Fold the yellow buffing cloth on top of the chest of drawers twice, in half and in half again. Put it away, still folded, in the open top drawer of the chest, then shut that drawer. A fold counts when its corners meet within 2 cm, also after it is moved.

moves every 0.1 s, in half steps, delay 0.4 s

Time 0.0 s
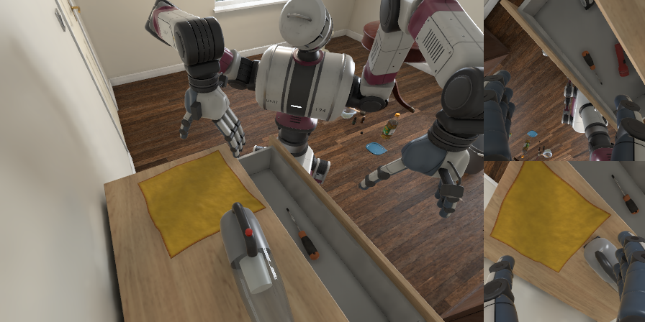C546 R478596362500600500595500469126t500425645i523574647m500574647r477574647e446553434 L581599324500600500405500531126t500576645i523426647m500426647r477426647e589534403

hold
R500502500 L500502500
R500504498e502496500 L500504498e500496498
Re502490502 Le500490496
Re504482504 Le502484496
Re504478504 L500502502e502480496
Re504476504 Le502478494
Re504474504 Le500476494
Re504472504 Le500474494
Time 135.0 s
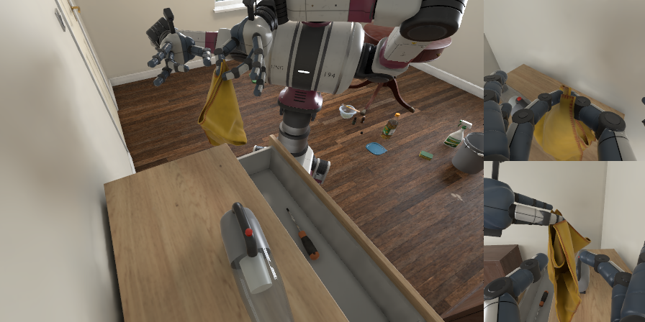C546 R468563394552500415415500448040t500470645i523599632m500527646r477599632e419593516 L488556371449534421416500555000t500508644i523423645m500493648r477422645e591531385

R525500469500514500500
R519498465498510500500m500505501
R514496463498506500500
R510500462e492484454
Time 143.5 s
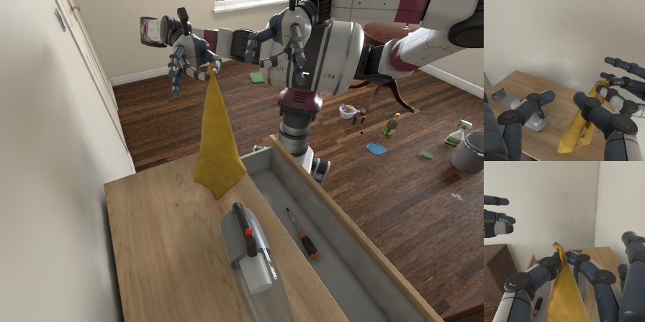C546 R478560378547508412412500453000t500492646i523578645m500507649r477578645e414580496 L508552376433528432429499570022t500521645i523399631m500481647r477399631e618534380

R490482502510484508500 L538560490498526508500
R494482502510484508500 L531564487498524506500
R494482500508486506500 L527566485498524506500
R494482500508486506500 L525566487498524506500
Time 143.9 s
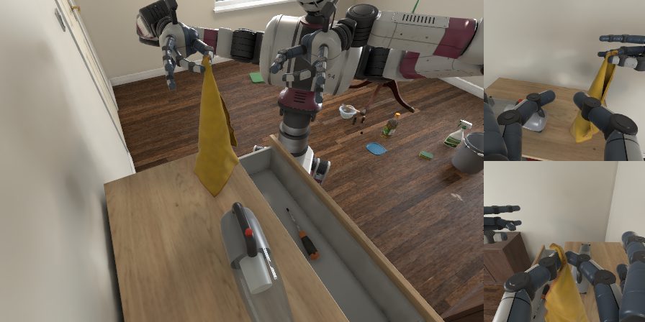C546 R475556380558517420419500441000t500492646i523578645m500507649r477577645e414578494 L521560375417521448447500585022t500521645i523399631m500481647r477399631e642550374

R494484500508486508500 L528568489498522508500
R496484500508486508500 L528564491498520508500
R496486500506488506500 L522554493498516506500
R496490502504492504500 L514538495498512504500
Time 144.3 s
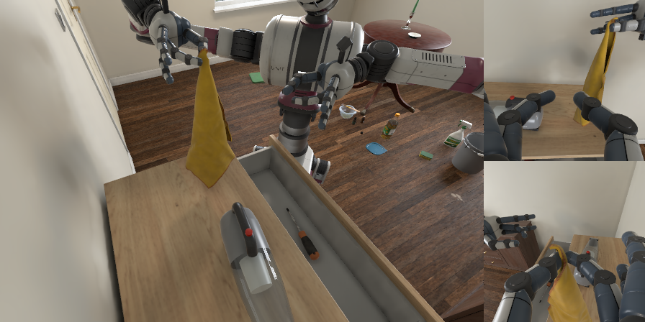C546 R474552380566526429426500432000t500492645i523578645m500507649r477577645e414574489 L528573373408516464463500593022t500521645i523399631m500481647r477399631e658568375

R498496502502496502500 L506520498
R500498500
hold
hold
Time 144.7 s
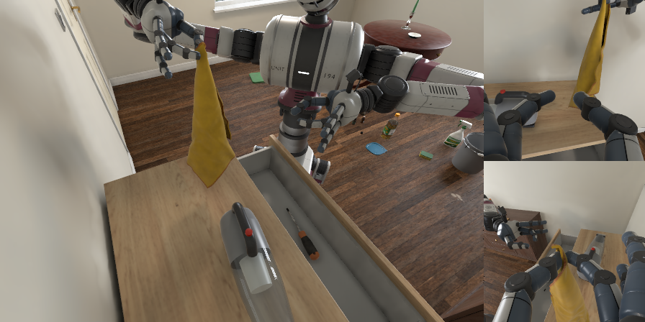C546 R473549380571533437434500425000t500492645i523578645m500507649r477577645e415571484 L533586371403510477477500597022t500521645i523399631m500481647r477399631e669582381

hold
hold
hold
hold
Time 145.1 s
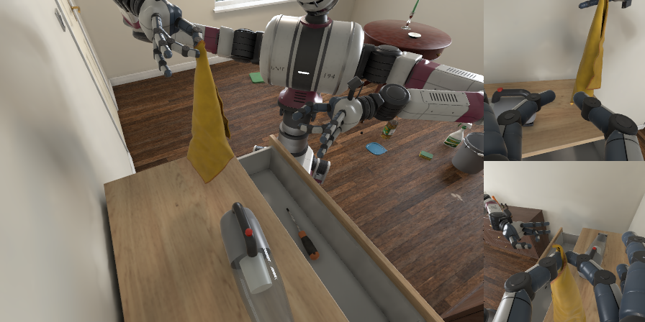C546 R472548381572534439435500424000t500492645i523578645m500507649r477577645e415570483 L534589371403509480480500598022t500521645i523399631m500481647r477399631e670584382

hold
hold
hold
hold
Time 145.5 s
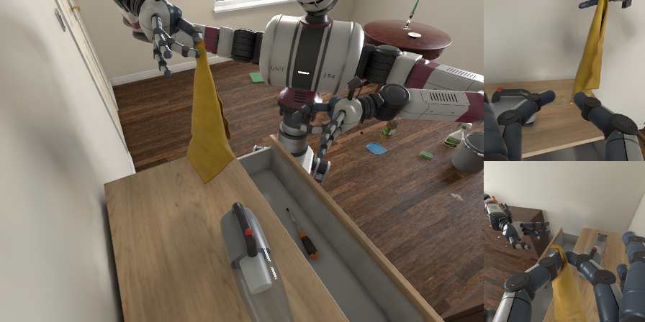C546 R472549381572534439435500424000t500492645i523578645m500507649r477577645e415570483 L534589371403509480479500598022t500521645i523399631m500481647r477399631e670584382

hold
hold
hold
hold
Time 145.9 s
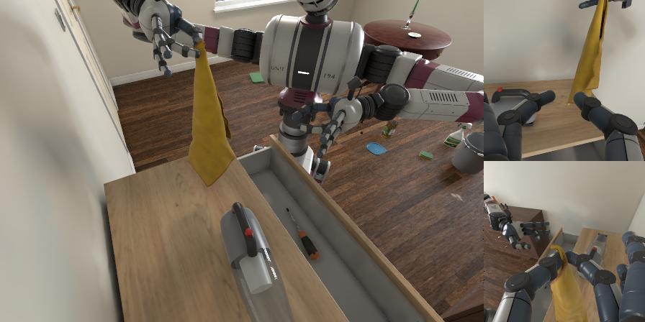C546 R472549381572534439435500424000t500492645i523578645m500507649r477577645e415570483 L534589371403509480479500598022t500521645i523399631m500481647r477399631e670584382

hold
hold
hold
hold
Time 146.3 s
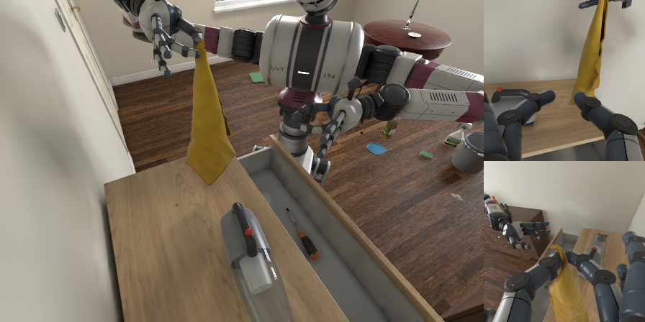C546 R472549381572534439435500424000t500492645i523578645m500507649r477577645e415570483 L534589371403509480479500598022t500521645i523399631m500481647r477399631e670584382

hold
hold
hold
hold
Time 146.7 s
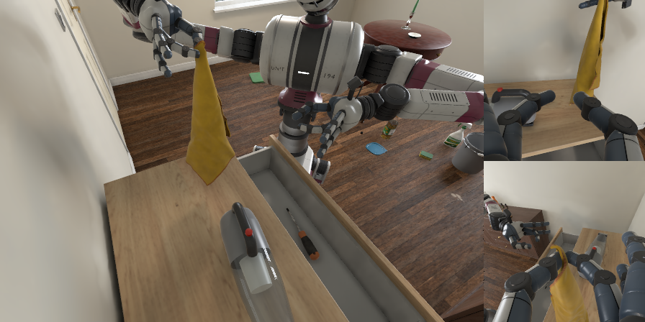C546 R472549381572534439435500424000t500492645i523578645m500507649r477577645e415570483 L534589371403509480479500598022t500521645i523399631m500481647r477399631e670584382

hold
hold
hold
L498502500500502500500t500501500
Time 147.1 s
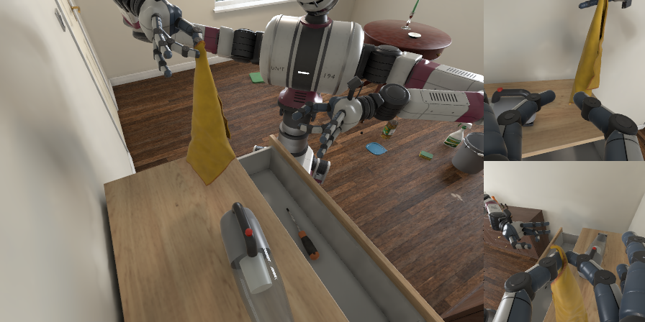C546 R472549381572534439435500424000t500492645i523578645m500507649r477577645e415570483 L534589371403509480479500598022t500521645i523399631m500481647r477399631e670584382

R498500500502492502500 L486510499500508498500t500509500m500491500
R498500498502484504500 L470518501500514496500
R498500496502480504500 L456526500502518496500
R498500496504476504500 L450530500502522494500
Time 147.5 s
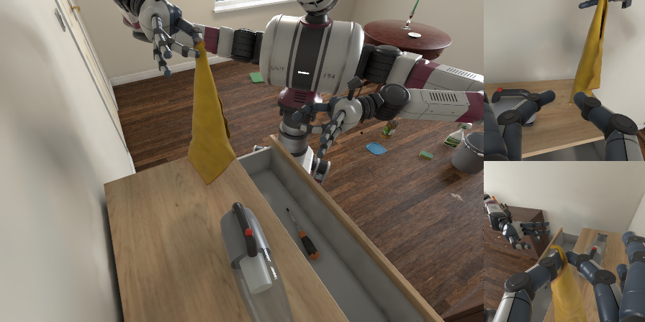C546 R472549381572534439435500424000t500492645i523578645m500507649r477577645e415570483 L534589371403509480480500598022t500521645i523399631m500481647r477399631e670584382

R498498498504474506500 L448532502500524494500
R500498498502474506500 L450530502500522494500
R500500498502474506500 L448532502500522494500
R500498498504474506500 L448530502500524492500
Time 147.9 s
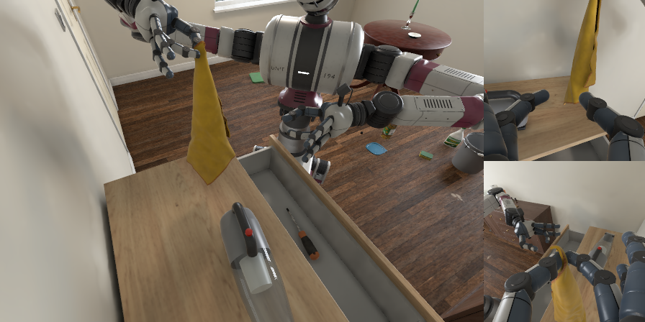C546 R472549380577537448444500417000t500492645i523578645m500507649r477577645e415569479 L527593371401512491491500600038t500529645i523399631m500473647r477399631e665583378

R498496496504472506500e514492449 L448530502498524492500
R500496496502472504500 L448530502498522492500
R500498496502472504500 L448530502498522492500
R500496498500472506500 L448530504498524492500
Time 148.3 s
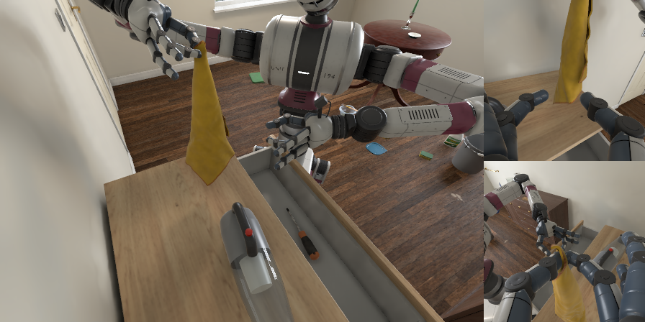C546 R472548380585542467464500407000t500492645i523578645m500507649r477577645e418565468 L514601372402517511511500599040t500530645i523399631m500472647r477399631e649576369

R500496498500474506500 L454524502498522492500
R500496498502478504500 L464520502498516494500e436474491
L480512501498508496500e464482498
R500498498500496500500 Le490496500
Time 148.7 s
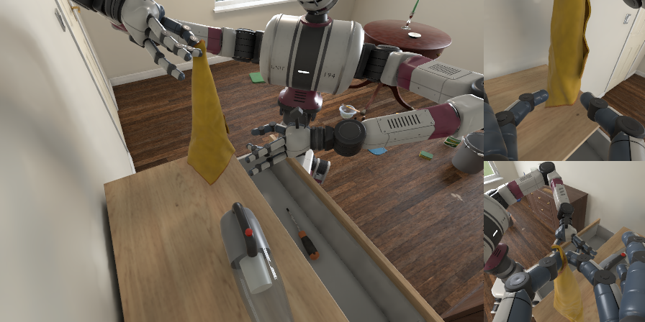C546 R472548380588545483481500402000t500492645i523578645m500507649r477577645e420563459 L504606373406522525526500597040t500530645i523399631m500472647r477399631e638572365

R502498502
hold
hold
hold
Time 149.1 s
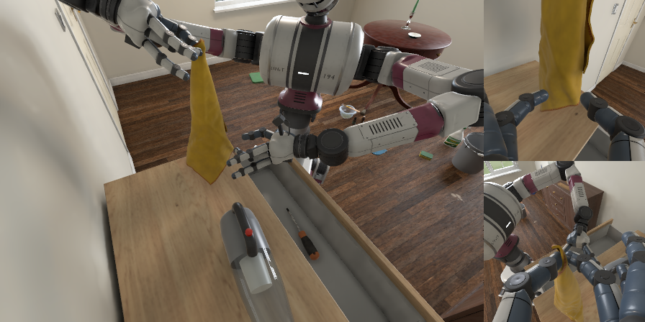C546 R472547380588547495494500400000t500492645i523578645m500507649r477577645e424561451 L498610374410526534536500593040t500530645i523399631m500472647r477399631e625567363

hold
hold
hold
hold
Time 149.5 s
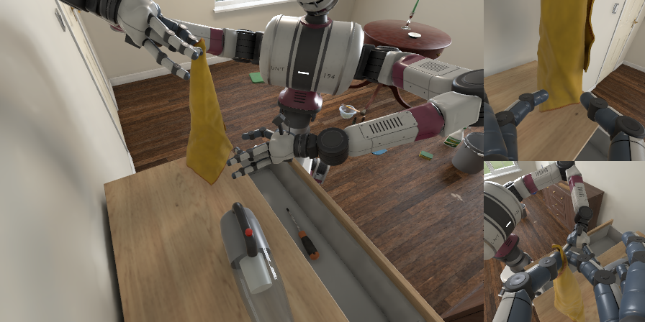C546 R472547380588547495494500400000t500492645i523578645m500507649r477577645e424561451 L498610374410526534535500594040t500530645i523399631m500472647r477399631e625567363

hold
hold
hold
hold
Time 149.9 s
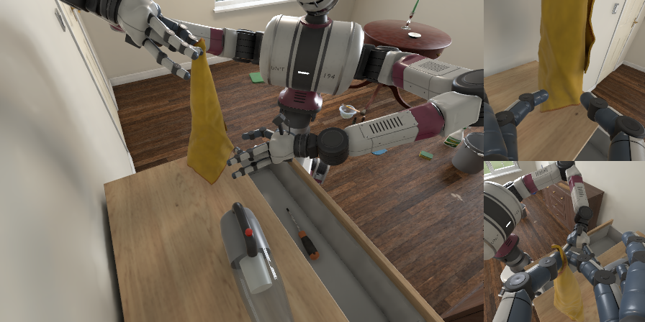C546 R472547380588547495494500400000t500492645i523578645m500507649r477577645e424561451 L498610374410526534535500594040t500530645i523399631m500472647r477399631e625567363

hold
hold
hold
hold
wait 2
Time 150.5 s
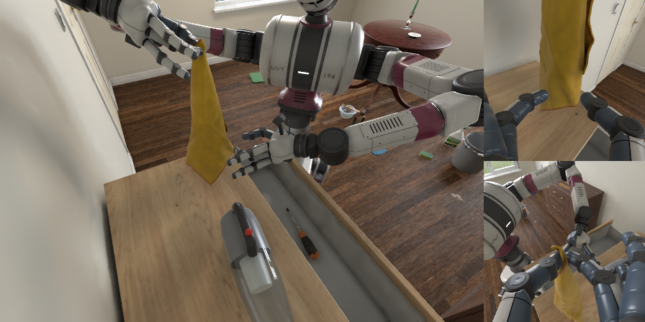C546 R472547380588547495494500400000t500492645i523578645m500507649r477577645e424561451 L498610374410526534535500594040t500530645i523399631m500472647r477399631e625567363

hold
hold
hold
hold
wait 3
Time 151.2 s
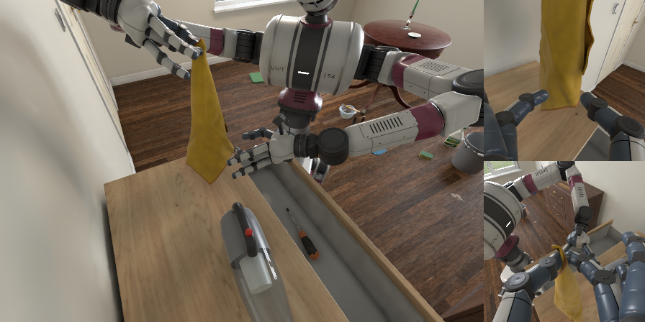C546 R472547380588547495494500400000t500492645i523578645m500507649r477577645e424561451 L498610374410526534535500594040t500530645i523399631m500472647r477399631e625567363

hold
hold
hold
hold
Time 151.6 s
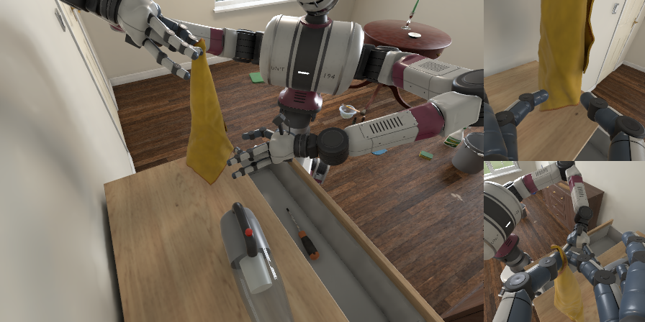C546 R472547380588547495494500400000t500493645i523578645m500507649r477577645e424561451 L498610374410526534535500594040t500530645i523399631m500472647r477399631e625567363

hold
hold
hold
hold
hold
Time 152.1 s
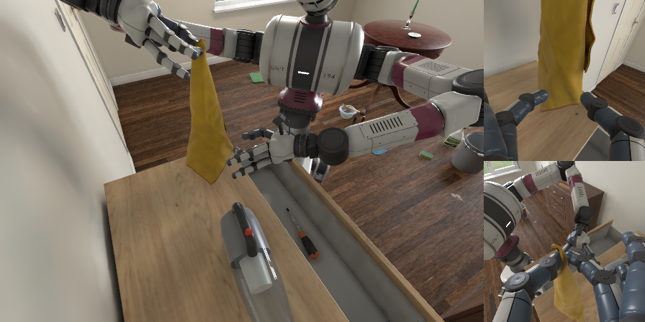C546 R472547380588547495494500400000t500493645i523578645m500507649r477577645e424561451 L498610374410526534535500594040t500530645i523399631m500472647r477399631e625567363

hold
hold
hold
hold
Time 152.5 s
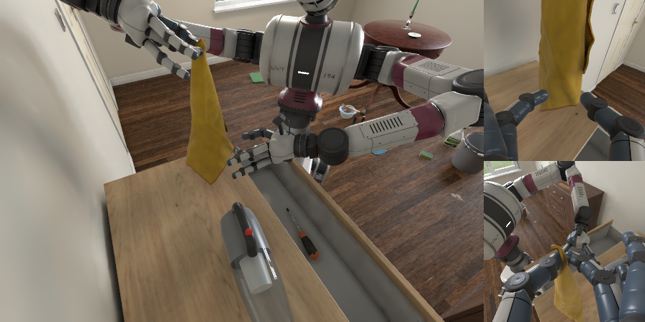C546 R472547380588547495494500400000t500493645i523578645m500507649r477577645e424561451 L498610374410526534535500594040t500530645i523399631m500472647r477399631e625567363

hold
hold
hold
hold
hold
